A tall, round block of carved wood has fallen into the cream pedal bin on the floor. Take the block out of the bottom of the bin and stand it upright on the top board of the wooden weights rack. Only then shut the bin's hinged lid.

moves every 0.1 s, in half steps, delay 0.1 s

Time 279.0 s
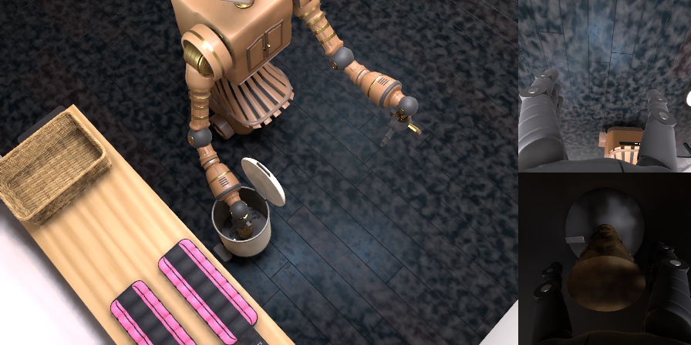C569 R455999388500600500572500569126t500425645i523574647m500574647r477574647e416950459 L622976473500600500428500431126t500576645i523426647m500426647r477426647e563928535

hold
Rt500504500i500496500m500496500r500496500
Rt500505500i500495500m500495500r500495500
hold
Rt500504500i500496500m500496500r500496500
Rt500503500i500496500m500496500r500496500
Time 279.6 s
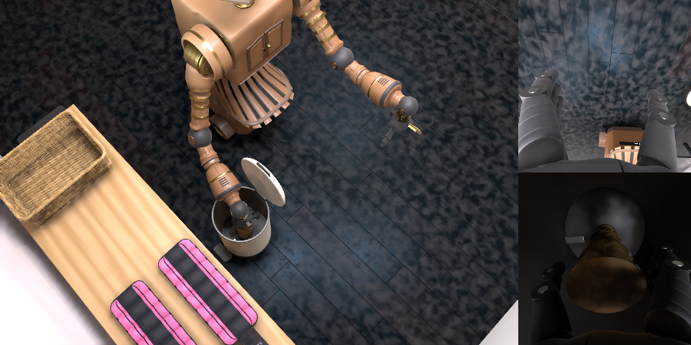C569 R455999388500600500572500569116t500431645i523566647m500566647r477566647e416950459 L622976473500600500428500431126t500576645i523426647m500426647r477426647e563928535

Rt500503500i500496500m500496500r500496500
Rt500503500i500496500m500496500r500496500
Rt500503500i500496500m500496500r500496500
Ri500496500m500496500r500496500
Rt500503500i500496500m500496500r500496500
Rt500503499i500496499m500496499r500496499
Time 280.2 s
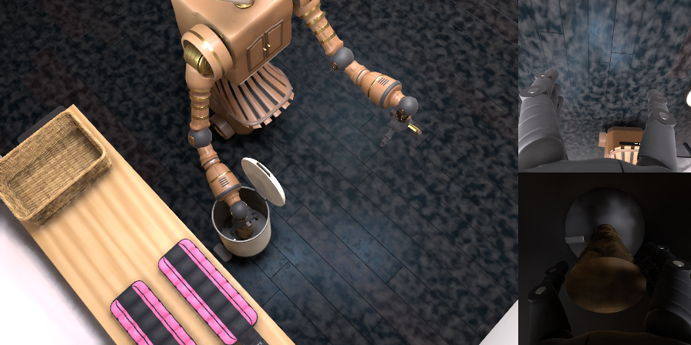C569 R455999388500600500572500569105t500436646i523559647m500559647r477559647e416950459 L622976473500600500428500431126t500576645i523426647m500426647r477426647e563928535

Rt500503500i500496500m500496500r500496500
Rt500504500i500496500m500496500r500496500
Rt500504500i500495500m500495500r500495500
Rt500504500
Rt500504500i500496500m500496500r500496500
Rt500504500i500495500m500495500r500495500
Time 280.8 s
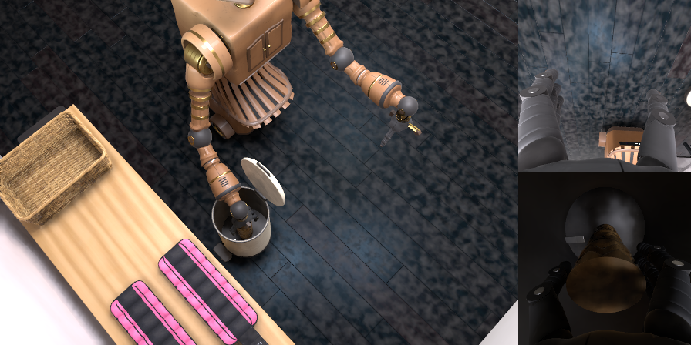C569 R455999388500600500572500569095t500441645i523553647m500553647r477553647e416950459 L622976473500600500428500431126t500576645i523426647m500426647r477426647e563928535

Rt500504500i500495500m500495500r500495500
Rt500504500i500495500m500495500r500495500
Rt500505500i500495500m500495500r500495500
Rt500505500i500495500m500495500r500495500
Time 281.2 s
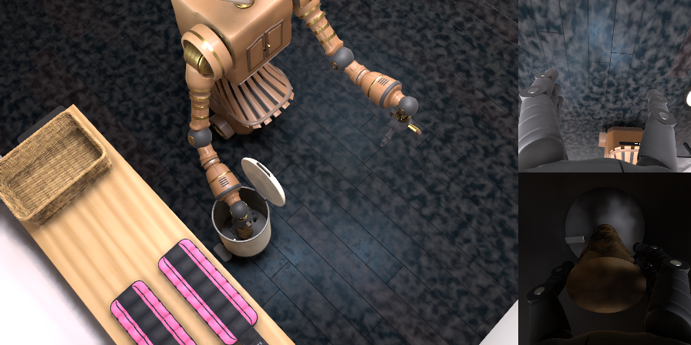C569 R455999388500600500572500569086t500444645i523548647m500548647r477548647e416950459 L622976473500600500428500431126t500576645i523426647m500426647r477426647e563928535

Rt500505500i500495500m500495500r500495500
Rt500505500i500495500m500501500r500495500
Rt500505500i500495500m500501500r500495500
Rt500505500i500495500r500495500
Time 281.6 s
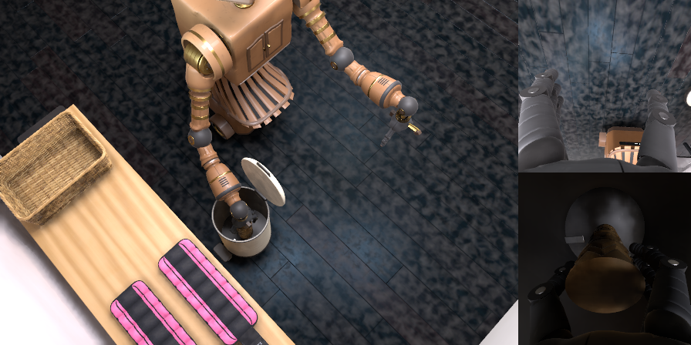C569 R455999388500600500572500569080t500449645i523543647m500547647r477543647e416950460 L622976473500600500428500431126t500576645i523426647m500426647r477426647e563928535

Rt500505500i500495500r500495500
Rt500504500i500501500r500495500
Rt500504500i500501500r500495500
Rt500504500i500497500m500497500r500498500
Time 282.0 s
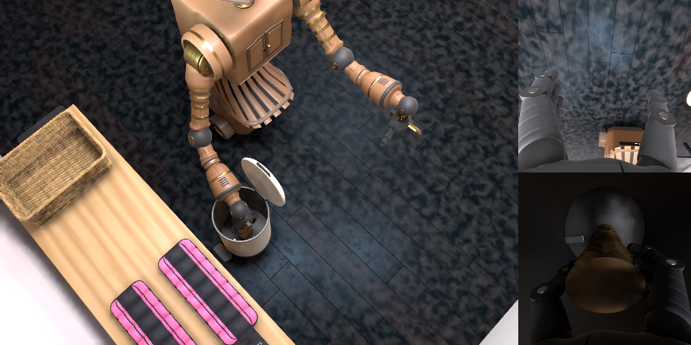C569 R455999388500600500572500569075t500454645i523541647m500547647r477538647e416950460 L622976473500600500428500431126t500576645i523426647m500426647r477426647e563928535

Rt500516498i500489499m500491500r500492499
Rt500527495i500484498m500485499r500485497
Rt500531494i500483498m500483499r500483497
Rt500532492i500481497m500481498r500481496
Ri500481497r500481497
hold
Rt500531493
R500496500
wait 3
R502490499 L500494500
R502482499e500488500 L500486500e500488500
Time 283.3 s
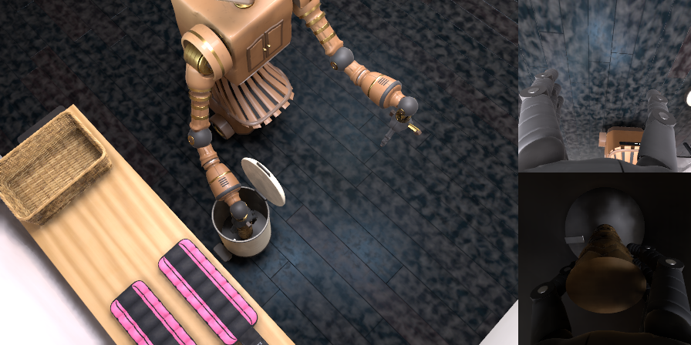C569 R455999388500600500572500569071t500457645i523540647m500545647r477537647e415950459 L622976473500600500428500431126t500576645i523426647m500426647r477426647e563928535

R500474500e500476500 L500478500e500478500
R500470500e500470500 L498472501e498472501
R500462500e500466500 L500468503e498468501
R502454499e497460500 L501462502e500462500
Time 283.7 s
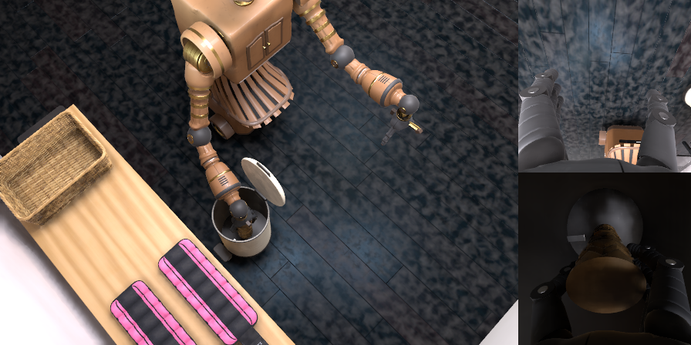C569 R455999388500600500572500569071t500457645i523540647m500545647r477537647e416944459 L622971473500600500428500431126t500576645i523426647m500426647r477426647e563922535

R500450500e497460500 L500454500e500458500
R500448500e494460499 L500450500e500458500
R500448500e494460499 L500450500e500460500
R500454500e497460500 L500456500e500460500
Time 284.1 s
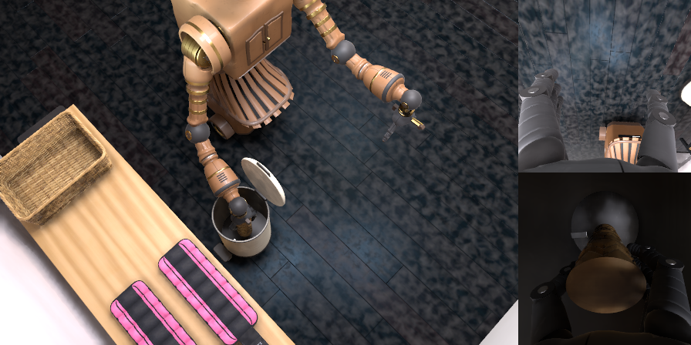C569 R456999388500600500572500569071t500457645i523540647m500545647r477537647e415935459 L622961473500600500428500431126t500576645i523426647m500426647r477426647e563912535

R500458500e500460500 L500460500e500460500
R500458500e500460500 L498462501e500462500
R500456500e498460501 L498460501e500462500
R500454500e497460500 L500458500e500460500
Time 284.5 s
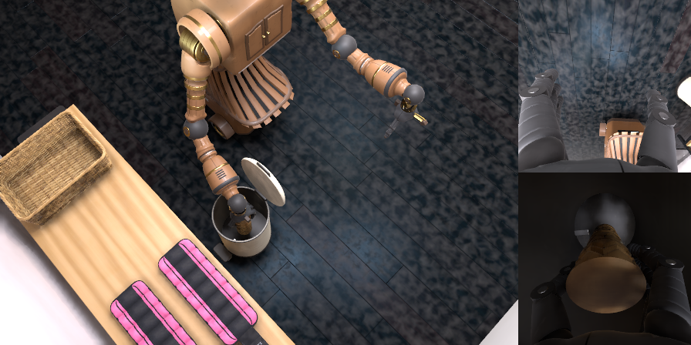C569 R456999388500600500572500569071t500457645i523540647m500545647r477537647e415926460 L622952473500600500428500431126t500576645i523426647m500426647r477426647e563904535

R500458500e500460500 L501460502e500460500
R500456500e500460500 L501460502e500460500
R500456500e500460500 L500462500e500460500
R500454500e497460500 L500458500e500460500
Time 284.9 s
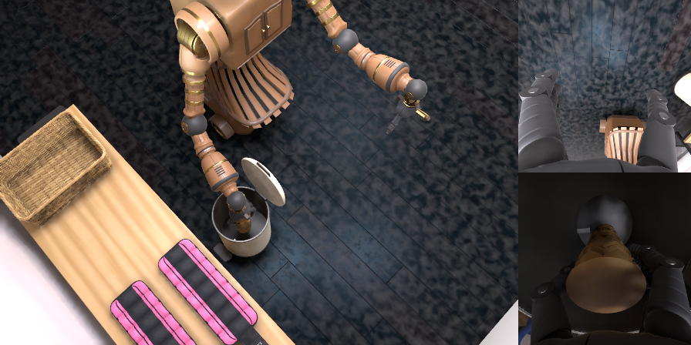C569 R456999388500600500572500569071t500457645i523540647m500545647r477537647e415917459 L622943473500600500428500431126t500576645i523426647m500426647r477426647e564895535

R500456500e498460501 L498458501e500462500
R500458500e500460500 L498460501e500462500
R500458500e500460500 L500462500e500460500
R500454500e497460500 L500458500e500460500
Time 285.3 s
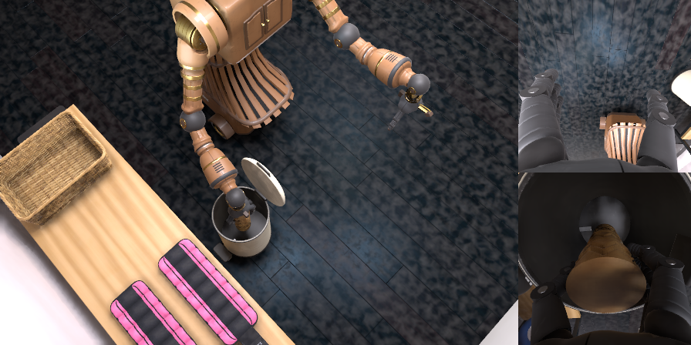C569 R456991388500600500572500569071t500457645i523540647m500545647r477537647e415909459 L622934473500600500428500431126t500576645i523426647m500426647r477426647e563886535

R500454500e497460500 L501456502e500460500
R500456500e500460500 L500460503e500460500
R500458500e500460500 L498462501e500460500
R500458500e500460500 L500462500e500460500
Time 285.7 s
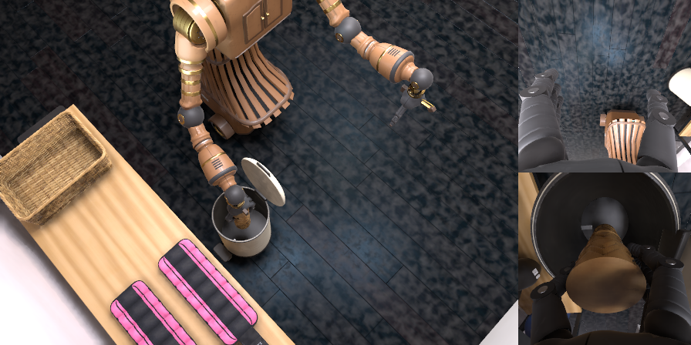C569 R456982388500600500572500569071t500457645i523540647m500545647r477537647e415900459 L622925473500600500428500431126t500576645i523426647m500426647r477426647e563877535

R501456502e498460501 L500458500e500460500
R501454502e498460501 L501456502e500460500
R498458501e500460500 L500460503e500460500
R498456501e499458498 L498460501e500460500
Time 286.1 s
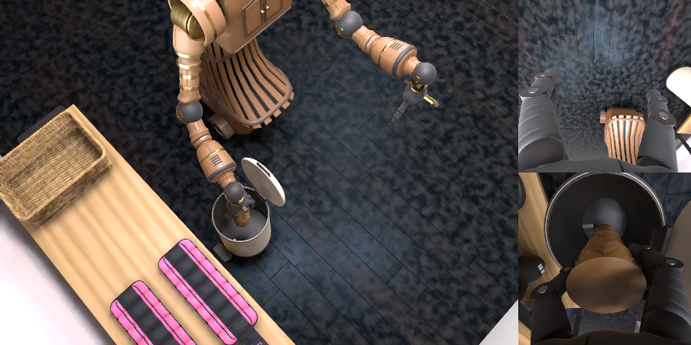C569 R456973388500600500572500569071t500457645i523540647m500545647r477537647e415891460 L622916473500600500428500431126t500576645i523426647m500426647r477426647e563868535

R500454500e499458498 L500458500e500458500
R500454500e499458498 L500456500e500458500
R500454500e499458498 L501456502e500460500
R500454500e500460500 L498458501e500460500
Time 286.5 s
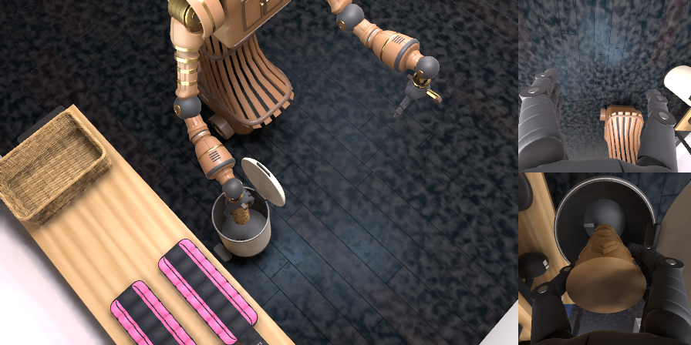C569 R455964388500600500572500569071t500457645i523540647m500545647r477537647e415881460 L622907473500600500428500431126t500576645i523426647m500426647r477426647e563859535

R500454500e497460500 L498458501e500460500
R500456500e500460500 L500460500e500460500
R500456500e500460500 L501460502e500460500
R500456500e500460500 L501460502e500460500
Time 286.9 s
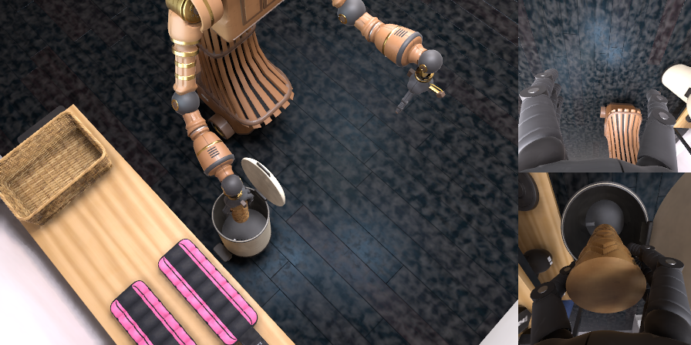C569 R455955388500600500572500569071t500457645i523540647m500545647r477537647e415872460 L622898473500600500428500431126t500576645i523426647m500426647r477426647e563850535

R500456500e500460500 L498460501e500460500
R500456500e500460500 L498458501e500460500
R501456502e498460501 L498458501e500460500
R500458503e500460500 L500462500e500460500
